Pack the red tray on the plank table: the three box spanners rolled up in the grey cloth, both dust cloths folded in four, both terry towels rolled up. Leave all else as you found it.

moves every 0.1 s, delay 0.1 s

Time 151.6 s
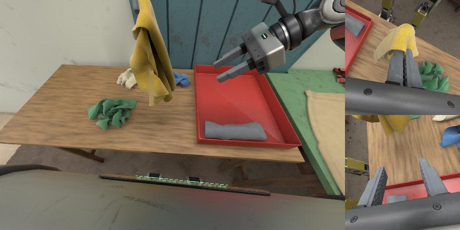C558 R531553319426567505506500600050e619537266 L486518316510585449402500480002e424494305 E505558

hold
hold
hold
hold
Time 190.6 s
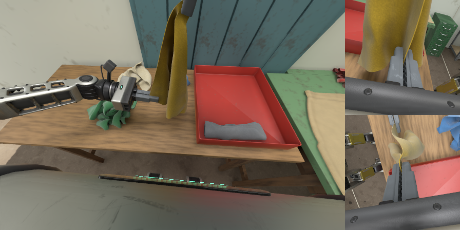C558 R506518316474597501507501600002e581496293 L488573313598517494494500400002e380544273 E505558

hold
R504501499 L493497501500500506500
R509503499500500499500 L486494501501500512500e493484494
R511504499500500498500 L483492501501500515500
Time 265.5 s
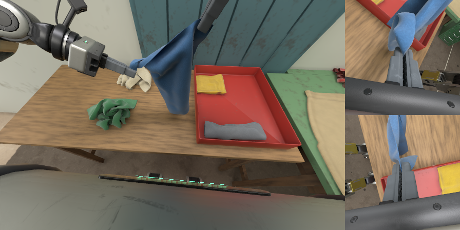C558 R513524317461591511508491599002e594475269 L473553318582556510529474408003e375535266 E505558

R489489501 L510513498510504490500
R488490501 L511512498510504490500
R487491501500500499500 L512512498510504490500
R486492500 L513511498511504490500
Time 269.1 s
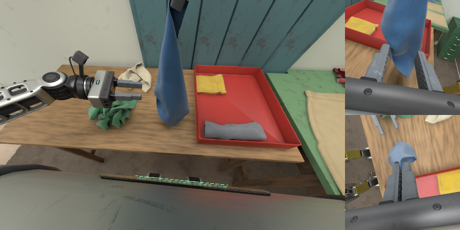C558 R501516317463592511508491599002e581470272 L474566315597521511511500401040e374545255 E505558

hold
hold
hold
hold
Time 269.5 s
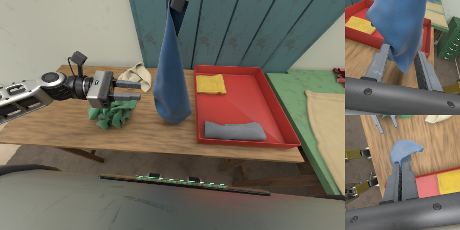C558 R501516317463592511508491599002e581469272 L474566315597521511511500401040e374544255 E505558

hold
hold
hold
hold
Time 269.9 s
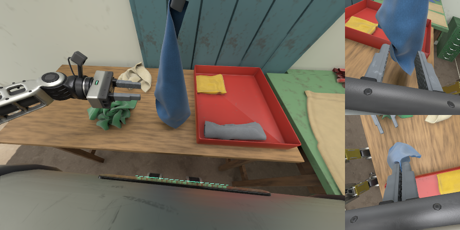C558 R501516317463592511508491599002e581469272 L474566315597521511511500401040e374544255 E505558

hold
hold
hold
hold
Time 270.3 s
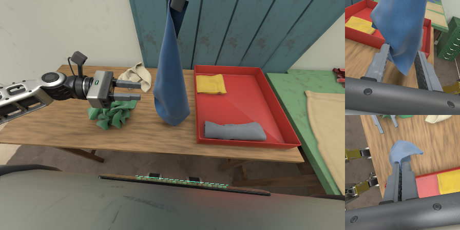C558 R501516317463592511508491599002e581469272 L474566315597521511511500401040e374544255 E505558

hold
hold
hold
hold
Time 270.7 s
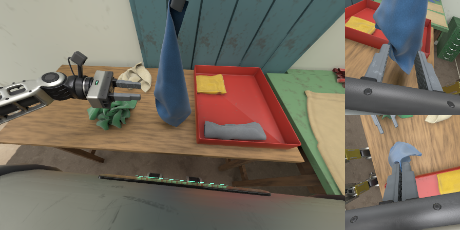C558 R501516317464592511508491599002e581469272 L474566315597521511511500401040e374544255 E505558

hold
hold
hold
hold
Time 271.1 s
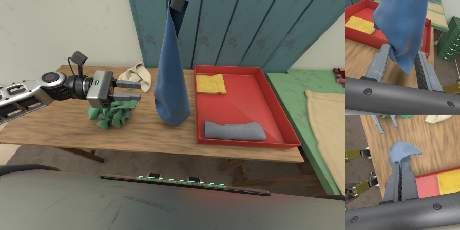C558 R501516317464592511508491599002e581469272 L474566315597521511511500401040e374544255 E505558

hold
hold
hold
hold
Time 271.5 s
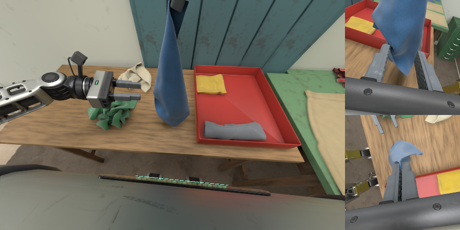C558 R501516317464592511508491599002e581469272 L474566315597521511511500401040e374544255 E505558

hold
hold
hold
hold
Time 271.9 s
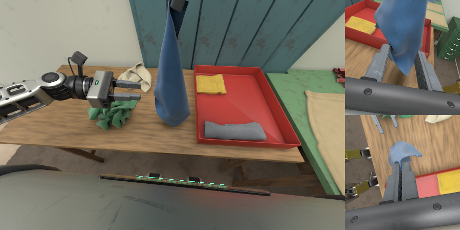C558 R501516317464592511508491599002e581469272 L474566315597521511511500401040e374544255 E505558

hold
hold
hold
hold
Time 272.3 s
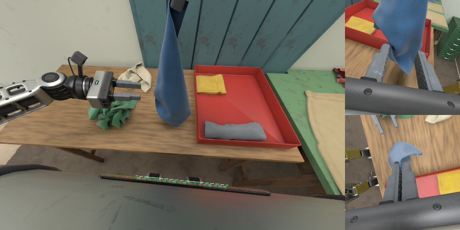C558 R501516317464592511508491599002e581469272 L474566315597521511511500401040e374544255 E505558

hold
hold
hold
hold
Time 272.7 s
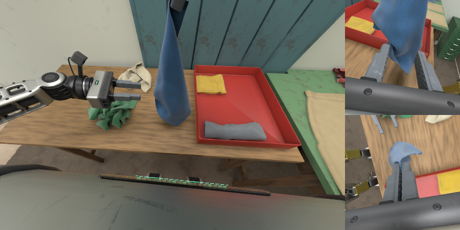C558 R501516317463592511508491599002e581469272 L474566315597521511511500401040e374544255 E505558

hold
hold
hold
hold
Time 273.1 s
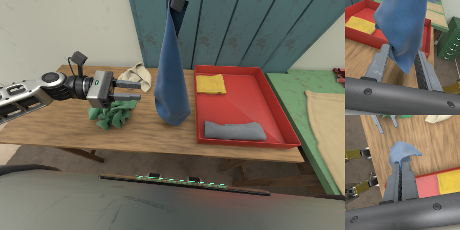C558 R501516317464592511508491599002e581469272 L474566315597521511511500401040e374544255 E505558

hold
hold
hold
hold
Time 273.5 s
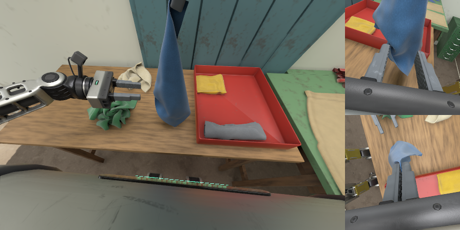C558 R501516317464592511508491599002e581469272 L474566315597521511511500401040e374544255 E505558

hold
R500499500502493499500 L499501500
R500499500503486498500 L498501501500501500500
R501499500504483498500 L497501502
R501500500504483497500e499504505 L497500502500501499500
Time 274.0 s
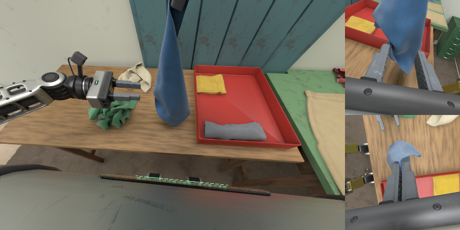C558 R501516317464593509495488599002e582471273 L474567315597521510510500401040e374544255 E505558

R501499499504483497500 L498500502500501499500
R500499499504483497500 L498501502
R501499500504483497500 L497501502500501500500
R501499500504483497500 L497501502500502500500
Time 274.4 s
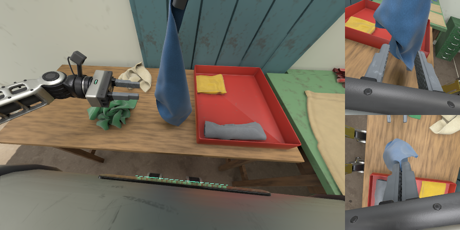C558 R501516317466594506473484595002e581473276 L473567316598520509509500400040e374545255 E505558

R501499500504483498500e498502504 L497500502
R501500500504483498500 L498500502500501499500
R501499500504484497500 L498500501
R501499500504484497500 L497501501500501500500
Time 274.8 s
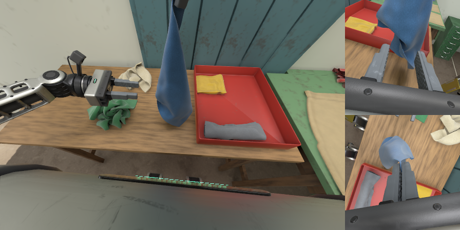C558 R502515317468595503450480584002e581474278 L471567317598519507507500400040e374546256 E505558

R501499500504483497500 L497501502501501500500
R501499500504483497500 L498501502
R501499500504483497500e496501502 L498501502500501499500
R501499500504483498500 L497501502
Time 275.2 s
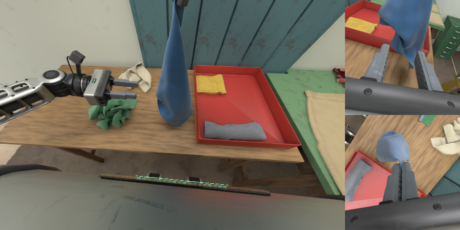C558 R502515317472596501428478565002e579476281 L470568317598519506506500400040e375546256 E505558

R501499500504483497500 L497500502500502500500
R501500500504484497500 L497500501500502500500
R501500500504484497500 L497501502
R501499500504483498500 L498501501500501500500
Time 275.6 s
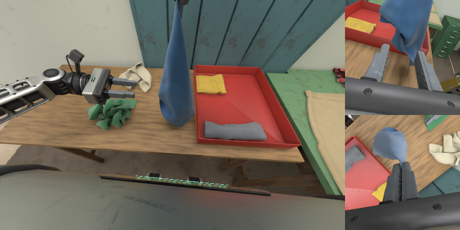C558 R503514317476597501413478544002e578477282 L469568318598518504504500400040e375547257 E505558

R502499500504483497500e497500501 L498501502
R501499500504484497500 L498501502500501499500
R500499500502490498500
hold
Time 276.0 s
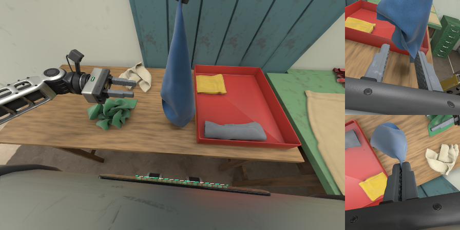C558 R503514317479598501404480521002e576477283 L468568319598517502502500400040e376548257 E505558

L500500500
hold
hold
hold
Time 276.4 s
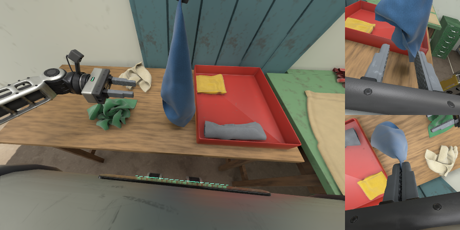C558 R503514317479598500404480520002e576478283 L468568319598517502502500400040e376548257 E505558

hold
R500500499502493500500
R500499498504486500500
R501498498504483500500
R501498498503482500500e501502501
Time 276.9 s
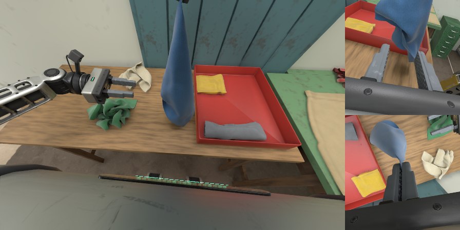C558 R503514317479598501403479510002e576478284 L468568319598517502502500400040e376548257 E505558

R500499499504482500500
R499498499504482500500
R500498498504483500500
R500499498504483500500
